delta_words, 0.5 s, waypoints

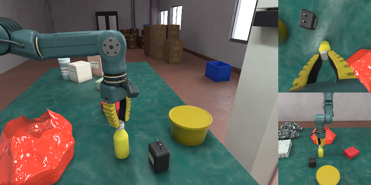R -69 293 426, 1 100 0, -61 0 -79, 17. Camera 426, -1 42 91, 100 3 0

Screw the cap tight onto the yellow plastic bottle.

R left 6 down 19 cw 7 tipleft 1 close 13
